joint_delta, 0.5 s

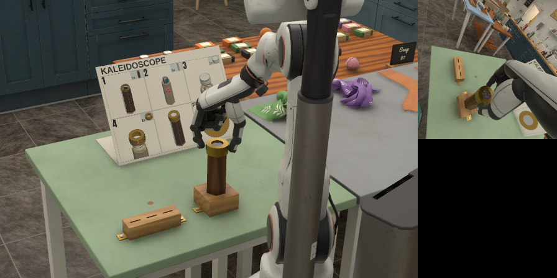R joints 41 6 110 22 72 -116, 505 -208 190, 0 0 -100, 82 57 0, 38, tips 23 27 177, 20 109 178, 9 63 101, -14 58 89, -31 58 81. Torso joints 519. Camera -621 920 1043, 63 -62 -47, -69 -72 2

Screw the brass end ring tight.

R501502499500500499493t498501500i501491500m500499505r500499505l501497504
